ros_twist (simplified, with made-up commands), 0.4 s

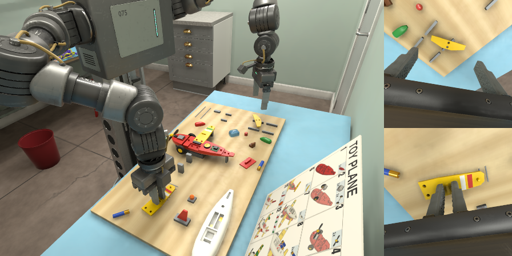R 507 -321 831, 0 0 -100, -3 100 0, 14. L 536 201 920, 0 0 -100, -68 73 0, 103. Camera 883 -587 1364, -55 62 -56, 77 64 -4

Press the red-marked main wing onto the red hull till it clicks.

right_twist: {linear: {x: 0.001, y: 0.001, z: -0.001}, angular: {x: 0.00, y: 0.00, z: 0.00}}
right_gripper: {position: 0.000}
left_twist: {linear: {x: 0.000, y: 0.000, z: 0.000}, angular: {x: 0.00, y: 0.00, z: 0.00}}
left_gripper: {position: 0.103}
